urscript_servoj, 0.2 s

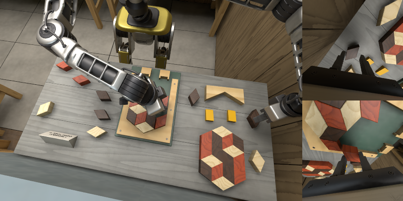R joints 83 -7 -86 62 -80 76 -53, 422 169 86, -20 36 -91, -87 -49 0, 37. L joints 84 79 -89 76 -90 85 -156, 411 547 70, 0 0 -100, 46 -89 0, 44. Torso joints 413. Base. Camera 621 176 641, -34 -8 -94, -17 98 -2
servoj([1.4471, -0.1197, -1.4932, 1.0884, -1.3916, 1.3314, -0.9219]) # right
rq_move(168) # right
servoj([1.4716, 1.3850, -1.5460, 1.3261, -1.5678, 1.4917, -2.7259]) # left
rq_move(152) # left
set_torso([0.413])
set_base([0.000, 0.000, 0.0000])

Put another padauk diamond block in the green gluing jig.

servoj([1.4401, -0.1215, -1.4978, 1.0870, -1.3956, 1.3249, -0.9230]) # right
rq_move(255) # right
servoj([1.4553, 1.3790, -1.5531, 1.3196, -1.5702, 1.4758, -2.7347]) # left
rq_move(131) # left
set_base([0.000, 0.000, 0.0003])
